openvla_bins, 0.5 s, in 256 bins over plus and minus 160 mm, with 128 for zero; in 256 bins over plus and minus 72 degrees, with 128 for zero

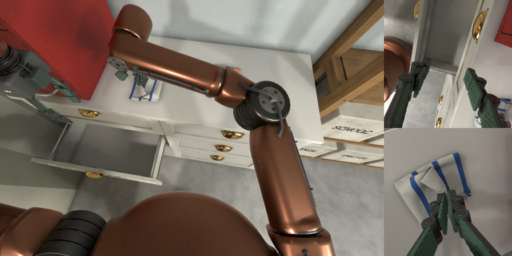R -199 -183 645, -22 21 95, -95 -27 -17, 4. L -387 -63 510, 0 39 92, 18 -91 38, 60. Camera 587, 0 -39 -92

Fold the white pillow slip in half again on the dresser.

116 132 140 128 125 121 0 128 128 128 128 128 128 111
